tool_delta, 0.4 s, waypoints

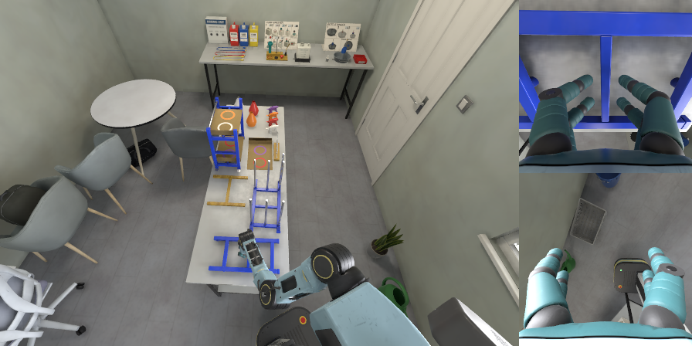R 721 986 -470, 14 99 -10, -90 8 -43, 112, tips 19 -66 131, 19 66 131, -19 66 131, -19 -66 131. L -46 1219 369, 1 100 0, 100 -1 -4, 34, tips 19 25 132, 19 -25 132, -19 -25 131, -19 25 131. Base. Camera 1262, 1 80 60, 100 -1 0

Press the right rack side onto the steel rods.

R500500500 L500500516502500499499i500500500m500499500r500500500 B500500500
